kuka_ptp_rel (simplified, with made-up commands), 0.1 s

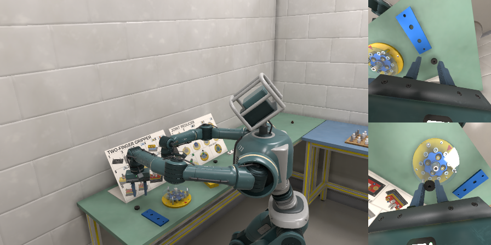R joints 89 8 -82 74 -93 97 -140, 498 13 116, 0 -1 -100, -44 90 -1, 26. L joints 102 24 -106 62 105 -86 -31, 590 177 119, 0 0 -100, 92 39 0, 42. Torso joints 317. Base. Camera -21 1253 861, 30 -90 -31, -95 -30 -6

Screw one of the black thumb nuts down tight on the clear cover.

R: PTP_REL {A1 0.01, A2 0.04, A3 0.01, A4 0.09, A5 0.01, A6 0.00, A7 0.04}
R: GRIP(0.0)
L: PTP_REL {A1 0.03, A2 0.02, A3 0.00, A4 0.08, A5 -0.01, A6 0.00, A7 0.06}
SET_base({forward 6.8, left 11.7, turn_left -2.01})
